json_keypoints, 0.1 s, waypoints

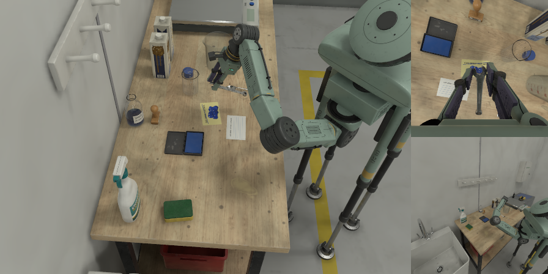R 465 -417 176, 26 -30 -92, -53 -84 13, 28. Camera 1244 404 1205, -43 -48 -77, -75 66 1
{"arm": {"points": [434.7, -381.1, 286.1, 478.1, -397.2, 172.8, 452.5, -437.7, 179.1]}}

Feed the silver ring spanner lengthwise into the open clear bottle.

{"arm": {"points": [477.9, -402.8, 319.8, 535.4, -450.6, 225.5, 524.9, -467.1, 229.5]}}
